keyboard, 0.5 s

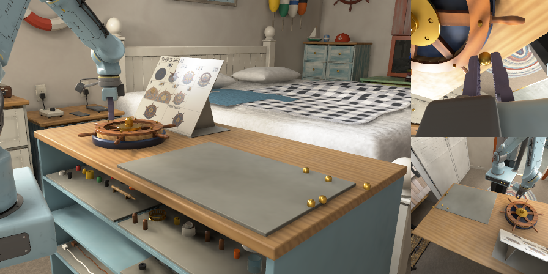R -291 226 1128, 1 100 -1, 22 -1 -98, 15. Base. Camera 332, 0 25 97, 100 -1 0

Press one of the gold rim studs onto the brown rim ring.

> a50 f20 w54 x15
